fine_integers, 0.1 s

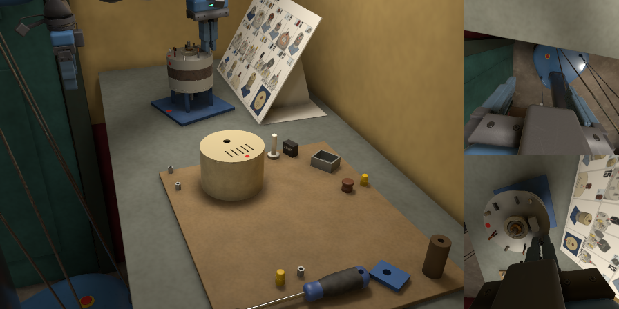R 510 191 1030, 0 0 -100, 96 27 0, 9. L 161 211 977, 0 0 -100, 0 -100 0, 94. Base. Camera 246 -959 1406, 23 83 -51, 96 -28 -1
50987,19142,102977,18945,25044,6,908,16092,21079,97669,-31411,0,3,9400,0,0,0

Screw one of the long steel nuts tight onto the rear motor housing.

51027,19246,102849,24267,19929,-1,0,16110,21126,97655,-31417,0,4,9400,-7,14,3
